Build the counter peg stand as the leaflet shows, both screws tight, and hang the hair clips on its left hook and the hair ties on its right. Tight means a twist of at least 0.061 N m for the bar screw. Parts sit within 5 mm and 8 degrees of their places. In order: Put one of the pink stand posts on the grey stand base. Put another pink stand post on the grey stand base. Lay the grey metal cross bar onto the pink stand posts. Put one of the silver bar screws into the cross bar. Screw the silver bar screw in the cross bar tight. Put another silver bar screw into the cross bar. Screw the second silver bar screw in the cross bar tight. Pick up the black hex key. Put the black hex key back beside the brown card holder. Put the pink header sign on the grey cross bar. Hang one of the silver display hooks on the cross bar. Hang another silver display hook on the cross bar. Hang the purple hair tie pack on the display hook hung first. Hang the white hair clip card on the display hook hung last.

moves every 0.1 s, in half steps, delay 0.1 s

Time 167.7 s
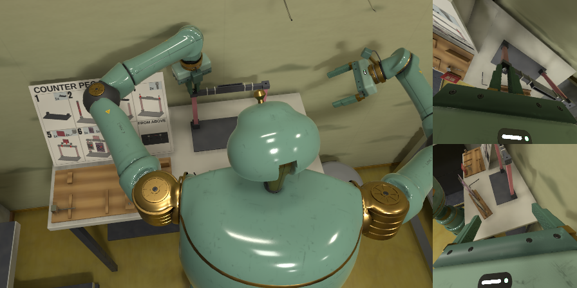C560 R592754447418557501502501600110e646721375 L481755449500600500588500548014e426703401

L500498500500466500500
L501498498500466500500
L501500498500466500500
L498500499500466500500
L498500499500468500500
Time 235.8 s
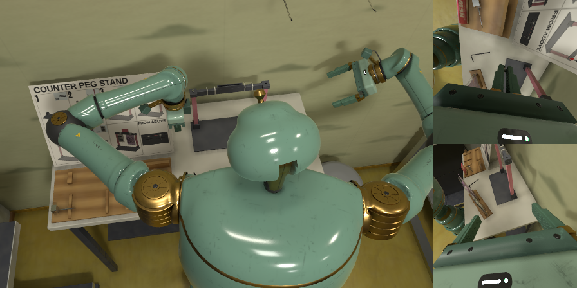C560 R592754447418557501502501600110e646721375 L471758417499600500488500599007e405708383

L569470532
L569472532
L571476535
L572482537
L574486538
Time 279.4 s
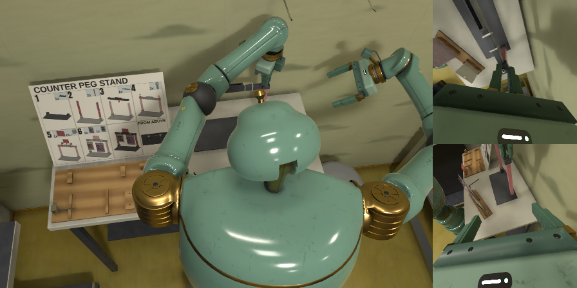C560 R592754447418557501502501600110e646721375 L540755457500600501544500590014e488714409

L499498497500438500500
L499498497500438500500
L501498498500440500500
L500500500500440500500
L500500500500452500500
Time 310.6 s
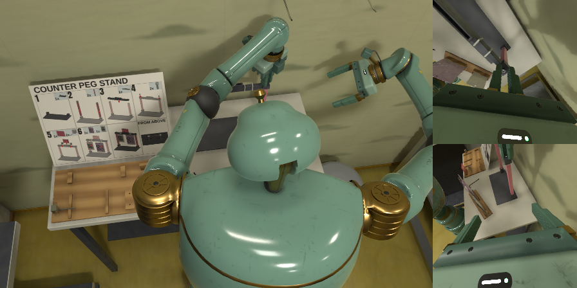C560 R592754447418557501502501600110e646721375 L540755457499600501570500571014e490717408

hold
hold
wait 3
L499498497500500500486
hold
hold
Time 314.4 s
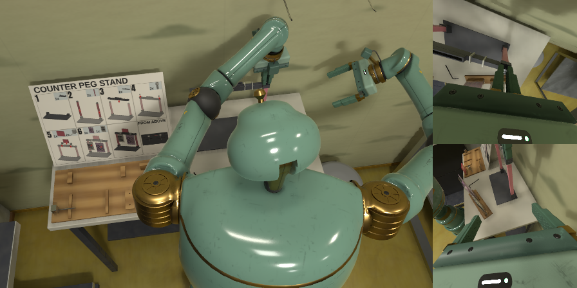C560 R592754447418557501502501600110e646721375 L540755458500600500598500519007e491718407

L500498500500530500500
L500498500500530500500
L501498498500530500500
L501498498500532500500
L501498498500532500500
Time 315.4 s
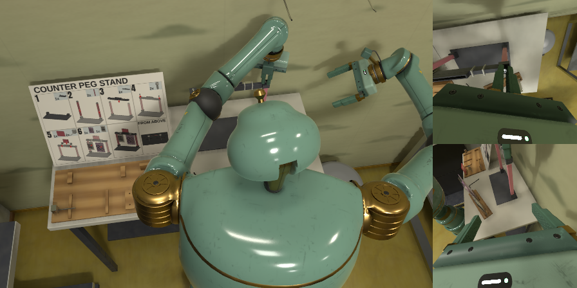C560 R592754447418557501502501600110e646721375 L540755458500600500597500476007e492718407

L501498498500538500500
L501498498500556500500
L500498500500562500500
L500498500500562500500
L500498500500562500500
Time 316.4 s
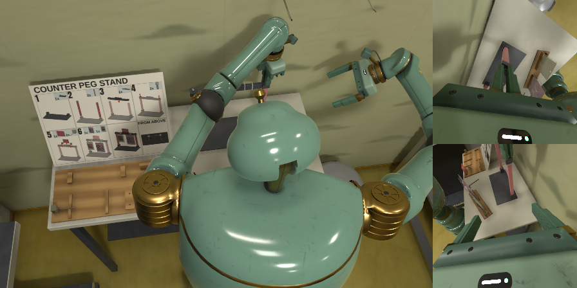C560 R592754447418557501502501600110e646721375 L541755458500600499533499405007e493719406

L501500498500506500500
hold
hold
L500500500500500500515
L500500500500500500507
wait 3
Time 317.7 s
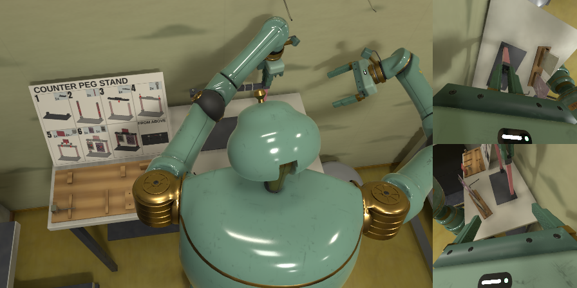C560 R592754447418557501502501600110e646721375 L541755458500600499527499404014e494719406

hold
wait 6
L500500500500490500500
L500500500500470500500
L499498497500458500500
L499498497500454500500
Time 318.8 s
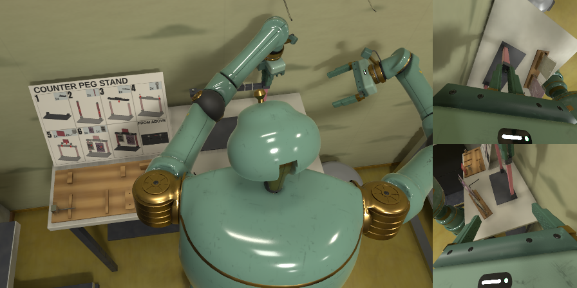C560 R592754447418557501502501600110e646721375 L541755458500600499541499409014e494719406

L501500498500454500500
L500500500502454501500
L498498499502454501500
L499498497500454500500
L499498497500454500500
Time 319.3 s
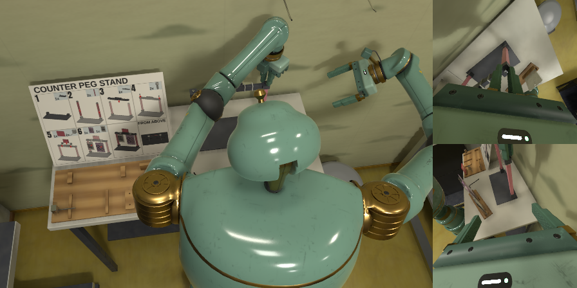C560 R592754447418557501502501600110e646721375 L541755458500600499576500434014e493719406

L501500498500454500500
L500500500500454500500
L498498499500454500500
L498498499500464500500
hold
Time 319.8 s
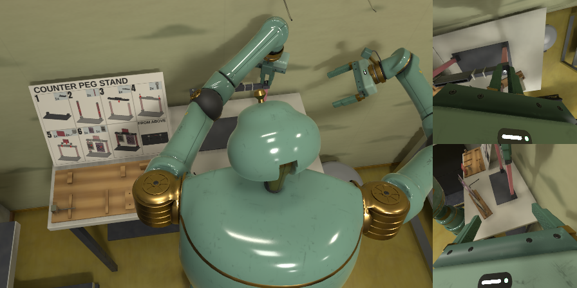C560 R592754447418557501502501600110e646721375 L540755458500600499596500472014e492718407

L501498498502496501500
hold
hold
hold
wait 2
L501500498500500500486
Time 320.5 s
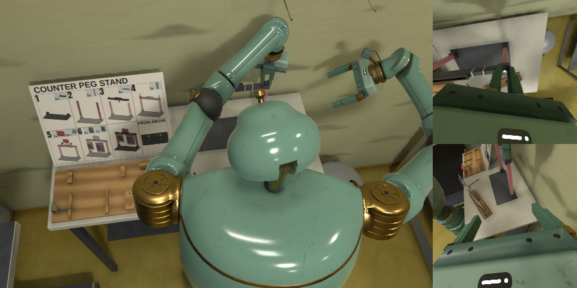C560 R592754447418557501502501600110e646721375 L540755458500600500597500476014e492718407

hold
hold
hold
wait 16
L498498499500514500500
L498498499498540499500
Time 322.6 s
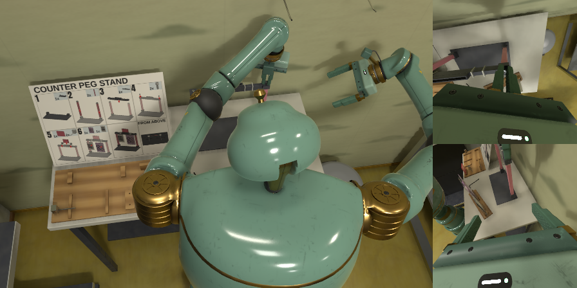C560 R592754447418557501502501600110e646721375 L540755458500600500597500475007e492718407

L498498499498556499500
L499498497500560500500
L499498497500562500500
L498500499500562500500
L498500499500546500500
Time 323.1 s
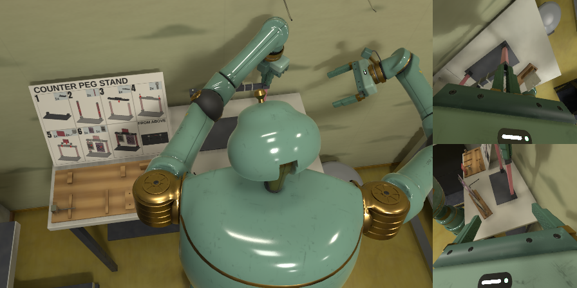C560 R592754447418557501502501600110e646721375 L541755458500600499571499429007e493719406

L498500499500522500500
hold
hold
L498498499500500500515
L498498499500500500507
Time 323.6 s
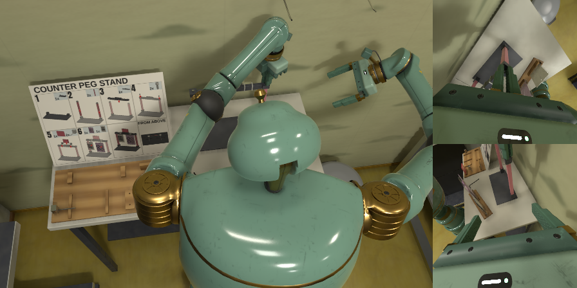C560 R592754447418557501502501600110e646721375 L541755458500600499559499419007e493719406

L499500497
hold
hold
hold
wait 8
L499498496
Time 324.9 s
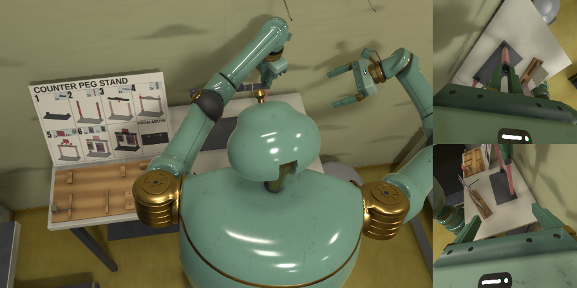C560 R592754447418557501502501600110e646721375 L541755457500600499559499419014e493719406

L500496494
L500498494
hold
hold
L498498499
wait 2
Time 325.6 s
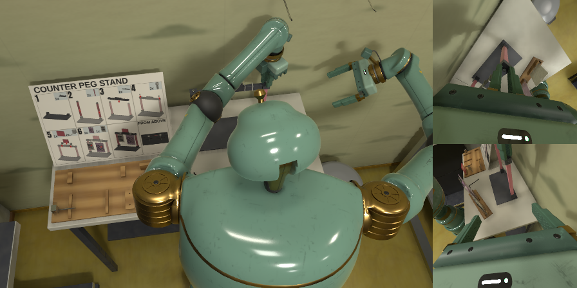C560 R592754447418557501502501600110e646721375 L541755457500600499559499419014e492720406

L500498500500500500486
hold
hold
hold
hold
hold
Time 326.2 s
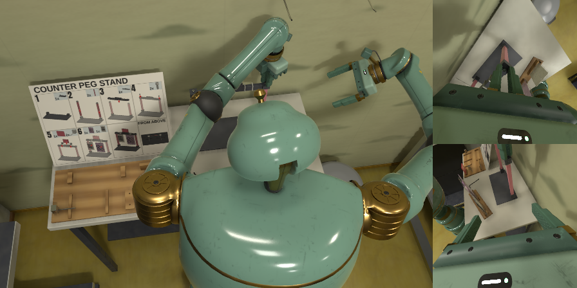C560 R592754447418557501502501600110e646721375 L541755457500600499559499419009e492720406

hold
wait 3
L501500498500510500500e490492505
L501500498500522500500
L500500500500526500500
L500500500500528500500
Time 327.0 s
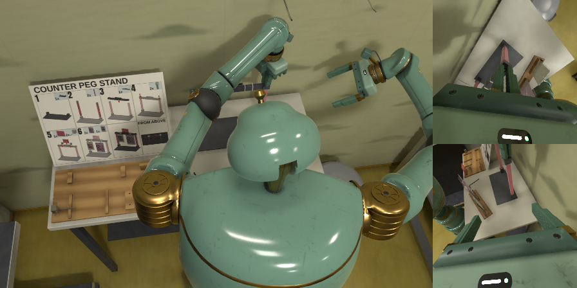C560 R592754447418557501502501600110e646721375 L541755457500600499552499415006e491719407

L501500498500528500500
L499500497500526500500
L499500497500526500500
L500500500500526500500
L500500500500526500500
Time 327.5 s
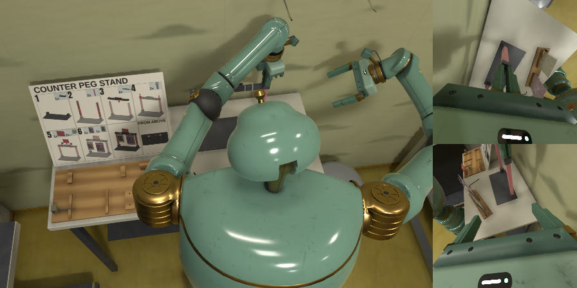C560 R592754447418557501502501600110e646721375 L541755457500600499529499404006e491719407

L501500498500524500500
L499500497500516500500
hold
hold
hold
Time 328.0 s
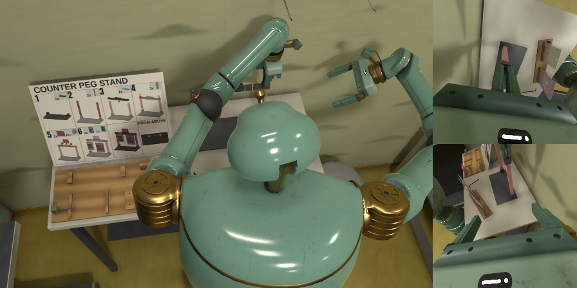C560 R592754447418557501502501600110e646721375 L541755456499600499513499401006e492720407

L500500500
hold
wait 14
L500498500500500500514
L500498500500500500507
hold
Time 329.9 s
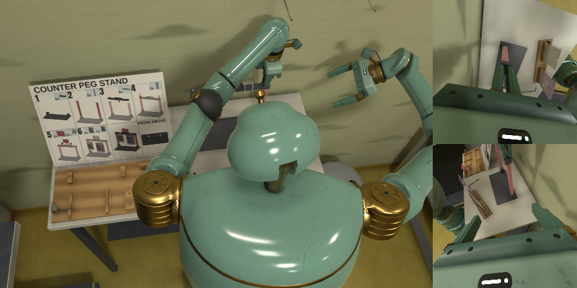C560 R592754447418557501502501600110e646721375 L541754457499600499513499401020e492719407

L499500497
hold
hold
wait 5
L500498500500488500500
L500498500500466500500
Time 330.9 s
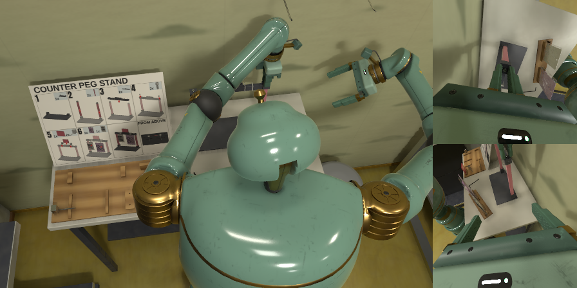C560 R592754447418557501502501600110e646721375 L541755457499600499513499401013e492720407

L501500498500450500500
L499500497500444500500
L498498499502444501500
L500498500502444501500
L501498498500444500500
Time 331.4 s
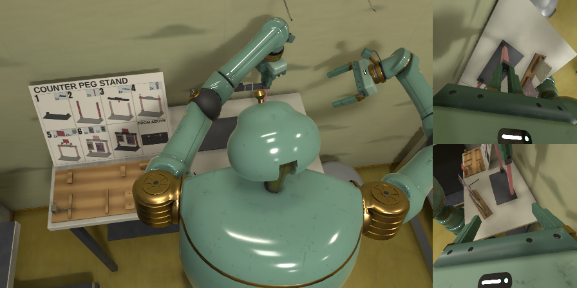C560 R592754447418557501502501600110e646721375 L541755457499600499553500415013e491719407

L499498497500444500500
L498498499500444500500
L498500499500444500500
L499500497500446500500
L501498498500446500500
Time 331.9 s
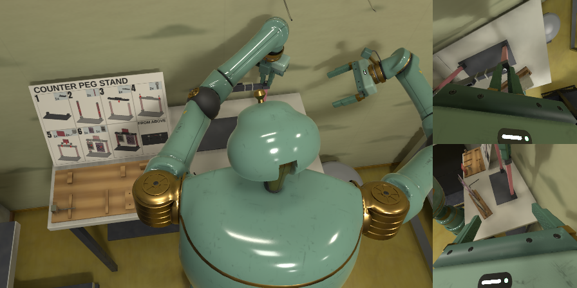C560 R592754447418557501502501600110e646721375 L540755457500600499589500454013e490718408

L501498498500444500500
L501500498500444500500
L500498500500444500500
L498498499500444500500
L498498499499446502500
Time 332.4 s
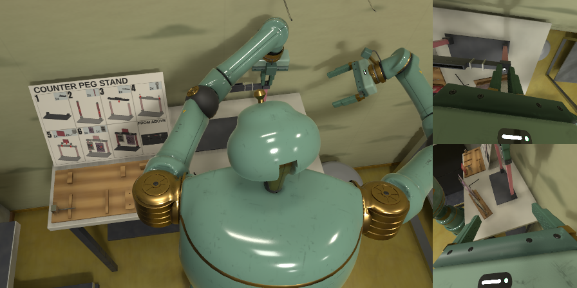C560 R592754447418557501502501600110e646721375 L540755457500600499600500505013e490716408

L501500498499446502500
L501500498502444501500
L498498499502444501500
L498498499500444500500
L499498497500444500500
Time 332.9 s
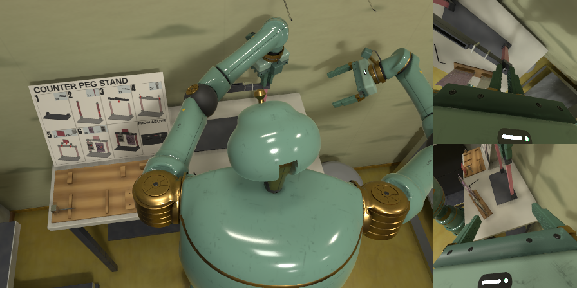C560 R592754447418557501502501600110e646721375 L540755456500600500584501555013e489715408

L501498498500444500500
L500498500500446500500
L500500500500446500500
L499500497500444500500
L499500497500444500500
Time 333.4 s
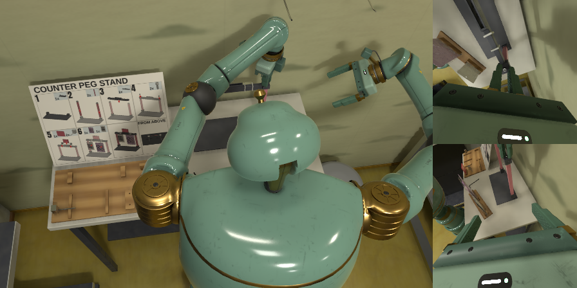C560 R592754447418557501502501600110e646721375 L540755456500600500545500589013e488714409

L500498500500444500500
L500498500500444500500
L501498498500446500500
L501498498500458500500
L500500500500480500500
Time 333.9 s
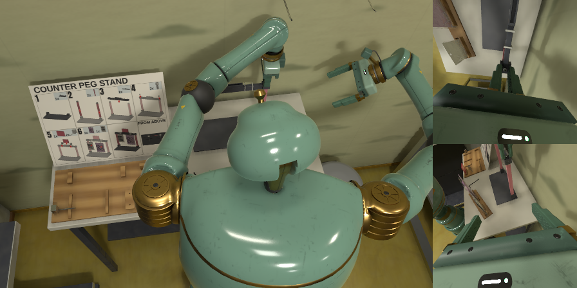C560 R592754447418557501502501600110e646721375 L540755456500600500494500600013e487712409

hold
L499498497500500500500
L499498497
hold
hold
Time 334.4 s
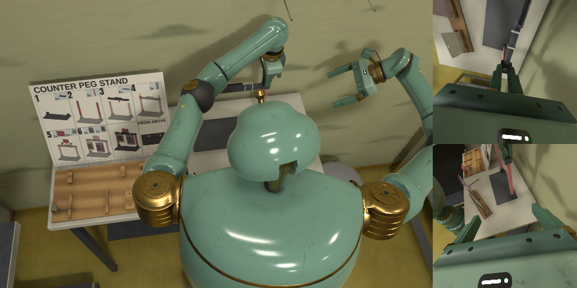C560 R592754447418557501502501600110e646721375 L540755456500600500485500599013e487712409

hold
L501498498500500500487
hold
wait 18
L500500500500508500500
L498500499500520500500
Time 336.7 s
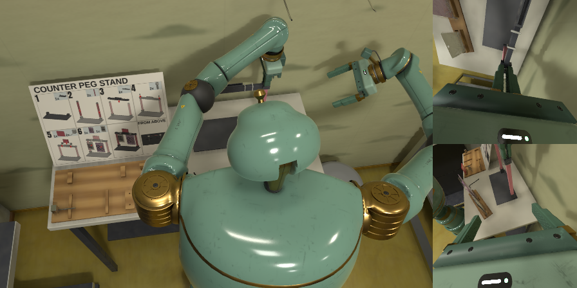C560 R592754447418557501502501600110e646721375 L540754456500600500485500599006e487712409

L499500497500528500500
L501500498500530500500
L501500498500530500500
L501500498500532500500
L500500500500532500500
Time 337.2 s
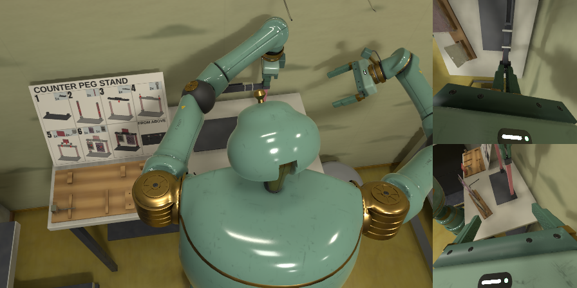C560 R592754447418557501502501600110e646721375 L540754456500600499508501600006e487713409

L500498500500530500500
L499498497500530500500
L499498497501532498500
L500498500501532498500
L500498500500530500500
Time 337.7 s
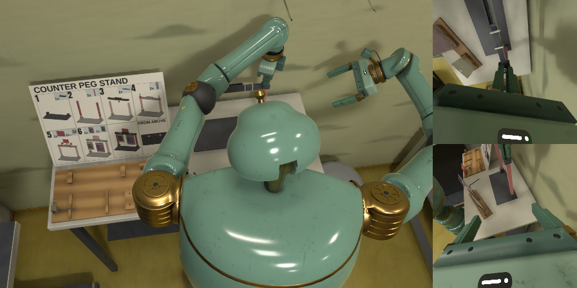C560 R592754447418557501502501600110e646721375 L540754456500600500537500593006e487714409

L501498498500530500500
L499498497500530500500
L499498497500530500500
L501498498500532500500
L500498500500532500500
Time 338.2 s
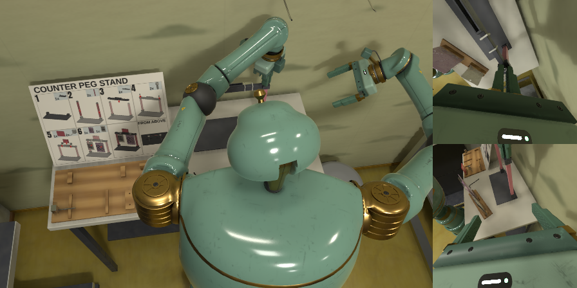C560 R592754447418557501502501600110e646721375 L540754456500600499562500579006e488715409

L500498500500530500500
L501498498500524500500
hold
hold
hold
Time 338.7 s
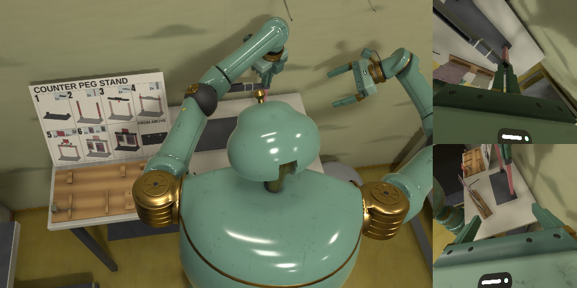C560 R592754447418557501502501600110e646721375 L540754456500600499578501563006e489715408

L500498500500516500500
L498498499500544500500
L499498497500562500500
L501498498500568500500
L501498498500568500500
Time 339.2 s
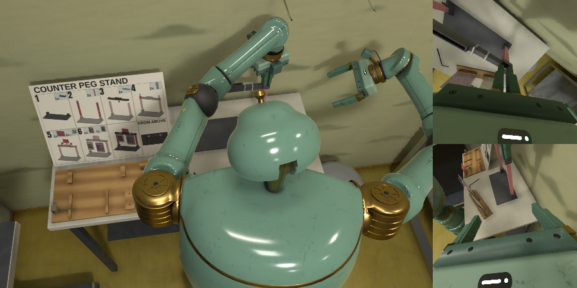C560 R592754447418557501502501600110e646721375 L540754456500600499592501539006e489716408

L501498498501568498500
L501498498501570498500
L500498500500570500500
L500500500500570500500
L501500498500568500500
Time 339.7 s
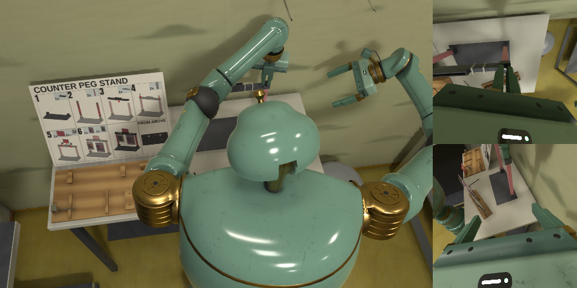C560 R592754447418557501502501600110e646721375 L540754457500600499597500476007e490717408

L501500498500568500500
L498498499500568500500
L498498499498568499500
L498498499498568499500
L498498499500570500500
